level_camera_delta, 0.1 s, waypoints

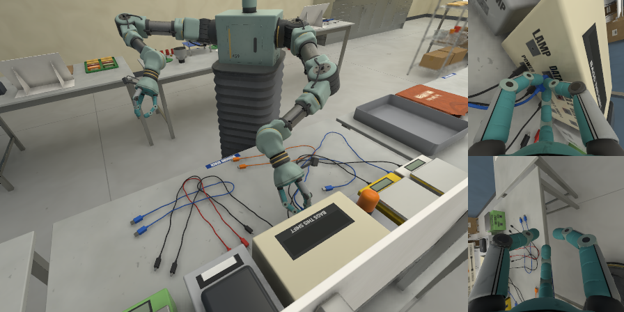R -409 446 850, -24 67 -70, 22 74 63, 27, tips 0 -21 146, 19 11 147, -18 11 147. L 189 558 421, 41 62 -67, 36 -78 -51, 6, tips 0 3 143, 13 -6 144, -13 -7 145. Base. Camera 670, -3 63 77, 100 4 0

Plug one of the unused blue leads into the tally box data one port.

R501500498500500500500 L506500491499500500502t500497498i470509481m531508478 B500501500
